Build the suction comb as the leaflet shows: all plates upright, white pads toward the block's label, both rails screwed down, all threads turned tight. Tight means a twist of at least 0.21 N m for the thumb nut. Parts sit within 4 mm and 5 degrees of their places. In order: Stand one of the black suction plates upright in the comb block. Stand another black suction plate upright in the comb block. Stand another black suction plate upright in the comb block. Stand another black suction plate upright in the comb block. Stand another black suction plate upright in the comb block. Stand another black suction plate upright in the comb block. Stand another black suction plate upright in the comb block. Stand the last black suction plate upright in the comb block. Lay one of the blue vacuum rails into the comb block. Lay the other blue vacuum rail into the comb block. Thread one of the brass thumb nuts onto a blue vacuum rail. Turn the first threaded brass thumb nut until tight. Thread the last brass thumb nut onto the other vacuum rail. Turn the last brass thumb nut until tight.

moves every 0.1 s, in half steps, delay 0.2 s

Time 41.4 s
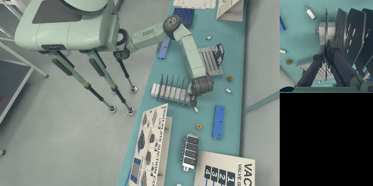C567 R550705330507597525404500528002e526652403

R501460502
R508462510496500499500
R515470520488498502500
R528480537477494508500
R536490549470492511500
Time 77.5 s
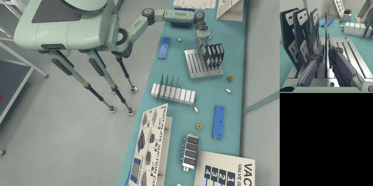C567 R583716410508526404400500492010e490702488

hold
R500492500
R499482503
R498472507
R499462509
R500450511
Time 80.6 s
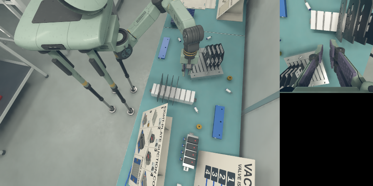C567 R541689355503599488402505520016e515647447

R454510440535506496500
R459514444533506497500
R472522463522504497500
R485532482510502499500
R497538497
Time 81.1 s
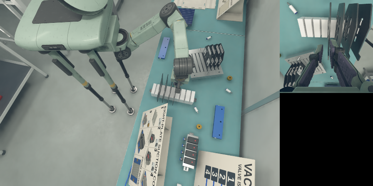C567 R530691341506598518403501526016e523645416

R500534500
R500534500500502500500
R500532500
R502528499500500500500
R501522502
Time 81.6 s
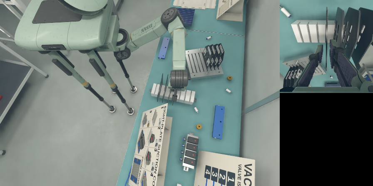C567 R527699337507597525404500527016e524648412

R500516500
R500512500
hold
hold
hold
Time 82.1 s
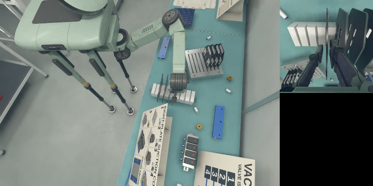C567 R528706337507596525404500528016e526650412

R502500499500500500484
hold
R500500500
hold
hold
hold
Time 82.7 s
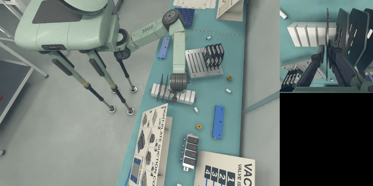C567 R528706337507596525404500528009e526650412

hold
hold
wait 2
R499494498
R499488498
R499480498
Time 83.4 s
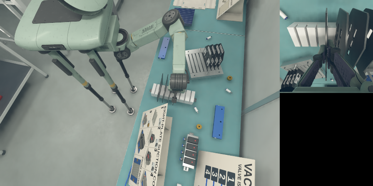C567 R528706337507596525404500528002e526650412

R500474500
R500466500
R501462502
R505464507496498501500
R511468519491498503500
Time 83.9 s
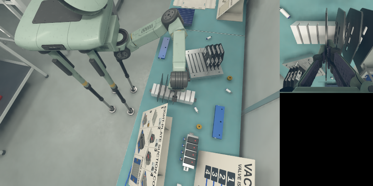C567 R528701337507596525404500528002e525648411

R524480538480494505500
R536488553471492508500
R539494558465492510500
R538498554465492510500
R535500547465492508500
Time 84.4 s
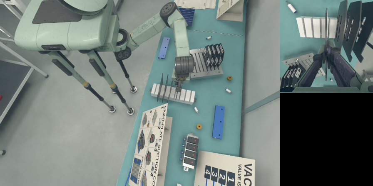C567 R531694342505599515403501525002e524649425

R533502546465492508500
R530504543465492508500
R529504541465494508500
R528504537466494506500
R528504537464492506500
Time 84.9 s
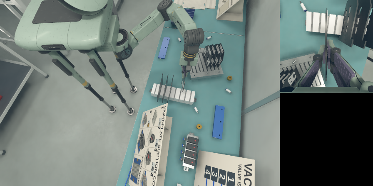C567 R541694357496598478401500517002e521664453

R528506537464494506500
R528506539463494504500
R528506539463492504500
R528506539463492504500
R531508540463494502500
